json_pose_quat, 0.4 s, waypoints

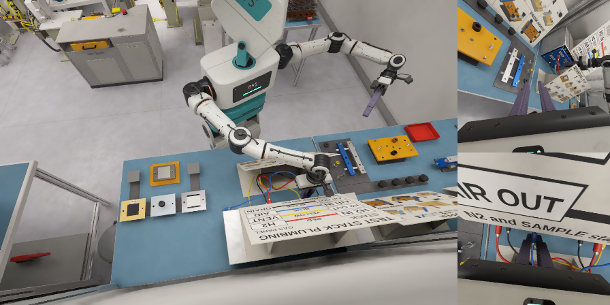R 636 -15 136, 17 -1 -99, -37 -93 -6, 14. L 479 477 225, 38 -70 -61, 5 -64 77, 24. Base. Camera 684 -441 1060, -40 23 -89, 52 86 -1
{"right": {"position": [0.636, -0.015, 0.136], "rotation": [0.013, -0.979, 0.188, -0.083], "gripper": 0.014}, "left": {"position": [0.479, 0.477, 0.225], "rotation": [0.413, 0.890, 0.103, 0.164], "gripper": 0.024}, "base": [0.000, 0.000, 0.000]}

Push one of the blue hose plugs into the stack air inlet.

{"right": {"position": [0.649, -0.022, 0.136], "rotation": [0.012, -0.978, 0.186, -0.090], "gripper": 0.000}, "left": {"position": [0.480, 0.477, 0.225]}, "base": [0.000, 0.000, -0.001]}
